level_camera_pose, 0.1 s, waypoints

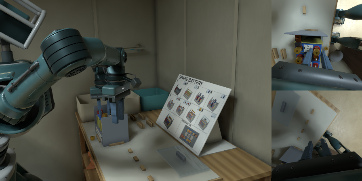R -74 289 813, -2 100 0, -43 -1 -90, 28. L -160 358 1093, 0 100 0, -99 0 -17, 28. Base. Camera 1289, -1 23 97, 100 5 0
R482572453498600500457499410028 L460589523500600500401500483028 B500500500

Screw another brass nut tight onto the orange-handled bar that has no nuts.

R482572453499600500457499410028 L460589523500600500401500484000
